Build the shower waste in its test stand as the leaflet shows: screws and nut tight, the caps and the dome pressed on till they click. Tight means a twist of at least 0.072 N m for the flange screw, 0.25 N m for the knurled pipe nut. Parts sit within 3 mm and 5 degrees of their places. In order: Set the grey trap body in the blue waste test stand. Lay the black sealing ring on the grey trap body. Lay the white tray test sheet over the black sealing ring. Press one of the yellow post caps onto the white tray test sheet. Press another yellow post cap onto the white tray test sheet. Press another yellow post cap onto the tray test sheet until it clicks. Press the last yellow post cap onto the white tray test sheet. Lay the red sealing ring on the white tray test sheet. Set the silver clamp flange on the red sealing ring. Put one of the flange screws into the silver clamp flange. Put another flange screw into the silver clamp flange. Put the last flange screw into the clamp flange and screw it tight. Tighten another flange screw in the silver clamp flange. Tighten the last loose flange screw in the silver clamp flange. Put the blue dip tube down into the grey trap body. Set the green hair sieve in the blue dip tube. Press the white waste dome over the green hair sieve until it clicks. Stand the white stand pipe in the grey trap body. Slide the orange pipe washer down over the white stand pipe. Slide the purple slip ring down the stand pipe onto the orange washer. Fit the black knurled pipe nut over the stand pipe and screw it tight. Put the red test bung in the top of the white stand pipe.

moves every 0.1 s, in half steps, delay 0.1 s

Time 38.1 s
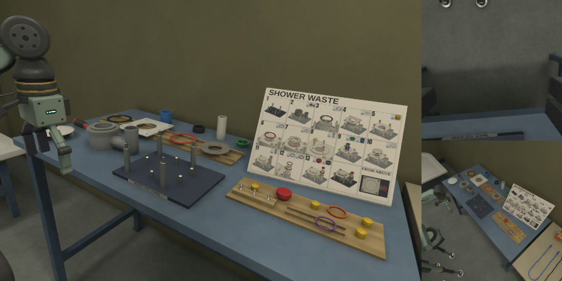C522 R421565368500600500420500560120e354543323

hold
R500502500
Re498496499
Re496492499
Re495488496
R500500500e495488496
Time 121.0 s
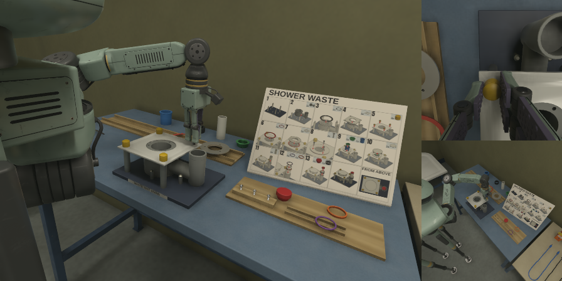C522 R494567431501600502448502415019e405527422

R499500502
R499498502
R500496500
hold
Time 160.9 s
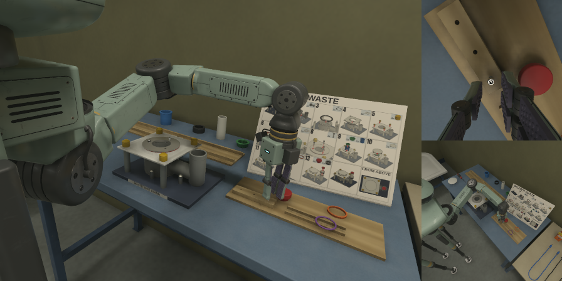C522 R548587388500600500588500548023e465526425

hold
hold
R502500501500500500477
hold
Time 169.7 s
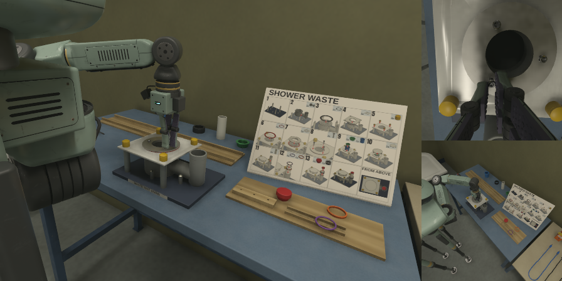C522 R475568416500600502546498589007e386523408

R498508499
hold
R500502500
hold
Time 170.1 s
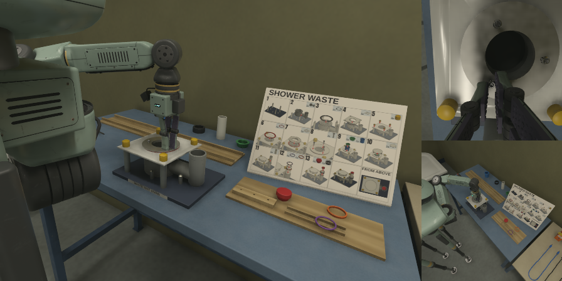C522 R475570416500600502546498589007e386524408

hold
R498502499497550501500
R496502499496600501500e503538518
R497502497496622501500e497510503
R494502498499624502500e496504499
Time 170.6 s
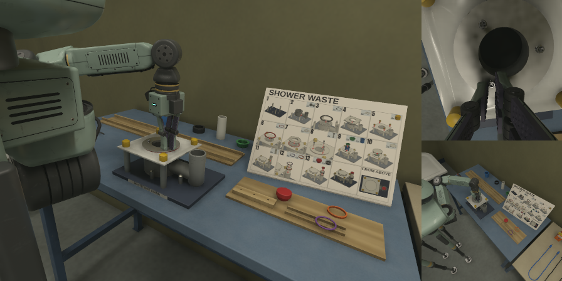C522 R475570415500600501573499568007e386528410

R494502498500626500500e495502496
R494502500500624500500e495504496
R493500502500626500500e495502496
R494500504500626500500e496506499
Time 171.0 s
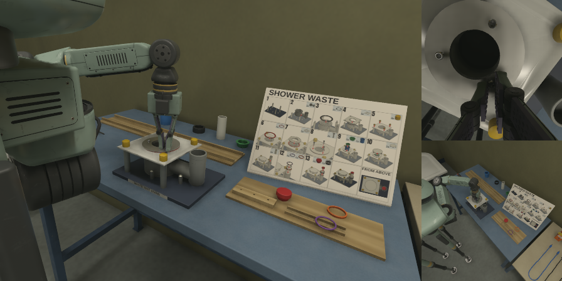C522 R473570415500600500599500487007e385528410

R496500505500626500500e497498497
R496500505500626500500e497500497
R498500506500626500500e500502500
R498500506500628500500e498502499
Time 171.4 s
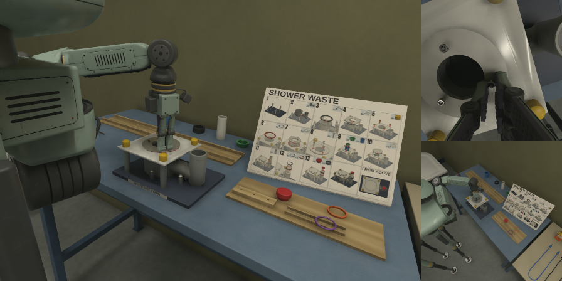C522 R472570416500600500552500414007e384528409

R500500506500626500500e499488496
R500500506500626500500e501494498
R503500505500622500500e504498501
R504500506500624500500e504494501
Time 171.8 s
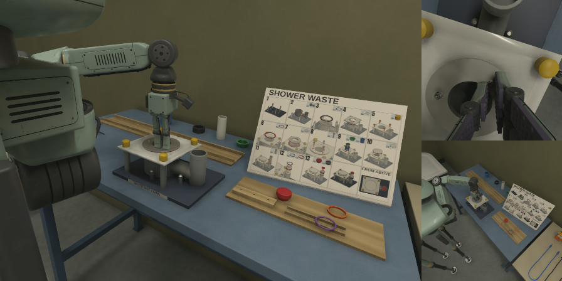C522 R472570417500600500464500407007e384528409

R505500504500624500500e504494501
R506500502500624500500e504502506
R506500502500626500500e505498504
R506500500500624500500e504494501
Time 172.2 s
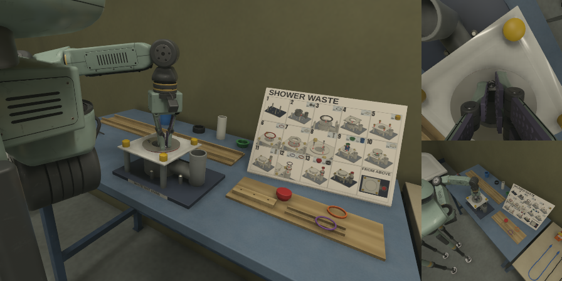C522 R473570418500600500405500470007e385528409

R506500500500624500500e506504506
R507500498500628500500e504504506
R505500497500624500500e507514511
R504500495500616500500
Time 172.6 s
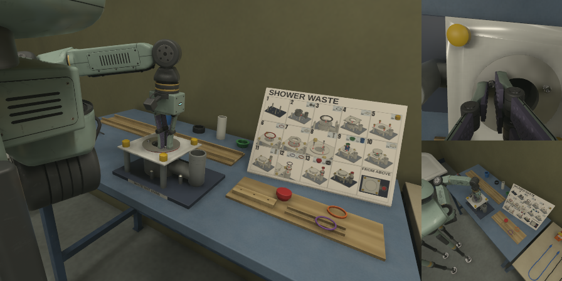C522 R475570418500600500423500564007e387528411

R503500497500576500500
R503500499500530500514
R500500500500506500512
hold
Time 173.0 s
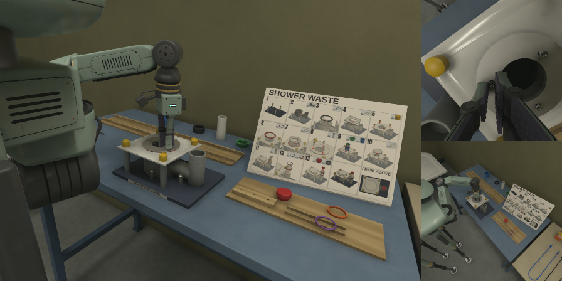C522 R475570417500600500458500591008e388533413

hold
hold
hold
R499498502500450500500e492470485
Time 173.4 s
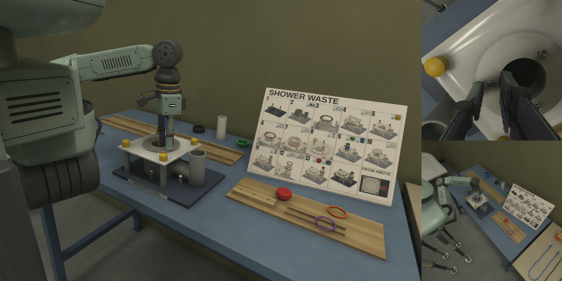C522 R475570417500600500458500591020e388533413

R498498506500402500500
R496498505500378500500
R494498504500376500500e486434460
R493500502500374500500e487456470
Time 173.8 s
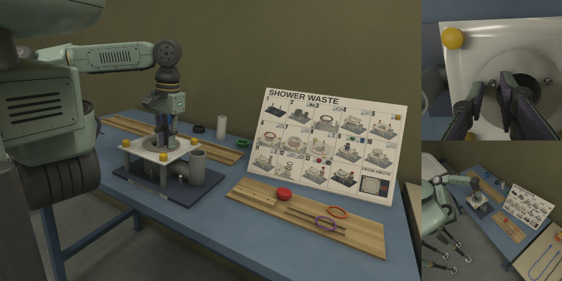C522 R474569418500600500407500536020e386521407

R491500501501376498500e490474478
R492500499501376498500e492492487
R492498497500376500500e494508498
R496498494500378500500e496498494
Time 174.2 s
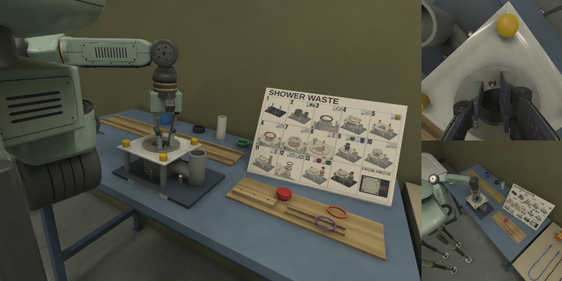C522 R473569418500600500414500449020e384518404

R496500494500376500500e496492492
R496500494500374500500e496496494
R498500493500374500500e496496494
R500502494500376500500e498492493
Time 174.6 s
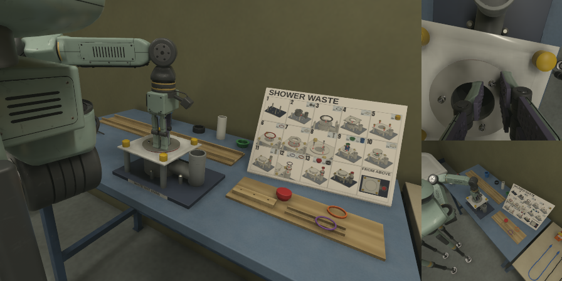C522 R472569417500600500475500403020e383517403

R500500494500378500500e499498497
R502500494500376500500e501506504
R504500495500374500500e503500503
R506500494500376500500e504496501
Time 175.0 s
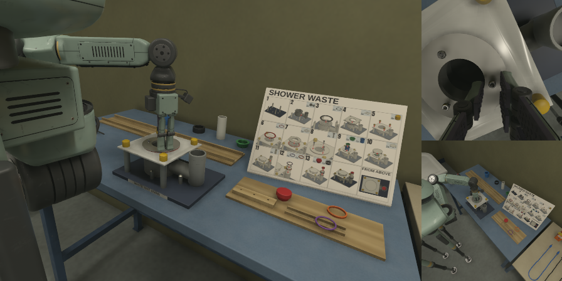C522 R472569416500600500569500427020e383517403

R508500494500378500500e504500506
R508500496500376500500e505508510
R508500501500378500500e505506510
R508500503500374500500e506504508
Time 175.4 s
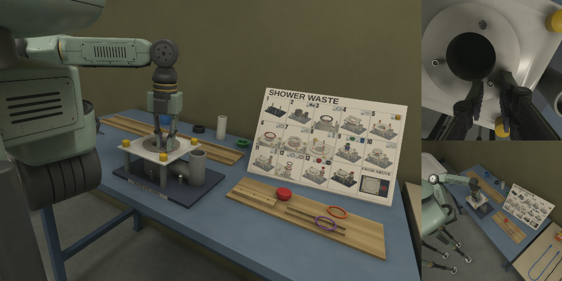C522 R474569415500600500600500507020e385517404

R506500502500376500500e506504508
R505500504500374500500e504502506
R504500506500384500500
R503500503500426500500e503474486
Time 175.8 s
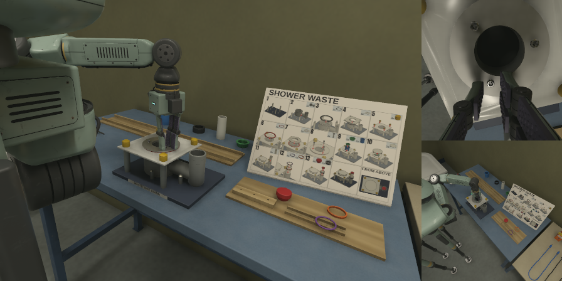C522 R475569416500600500566500575020e385517405

hold
hold
hold
R500502500
R500502500500500500480
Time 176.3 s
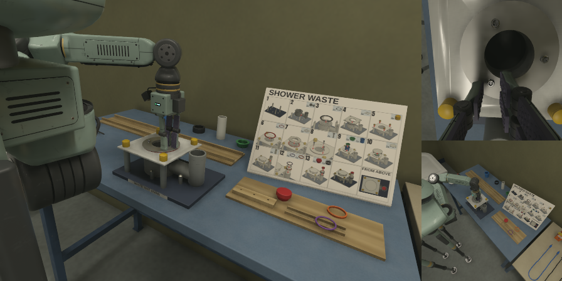C522 R475569416500600500548500588020e386514403

hold
hold
hold
R500500500
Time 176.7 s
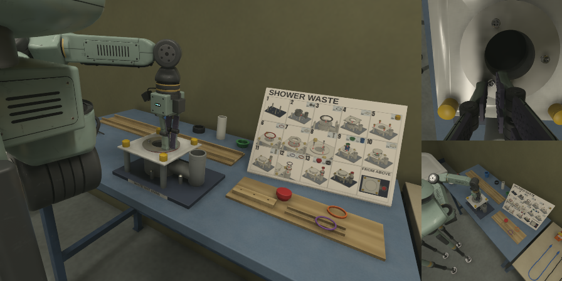C522 R475570416500600500548500588008e386514403

hold
hold
hold
hold
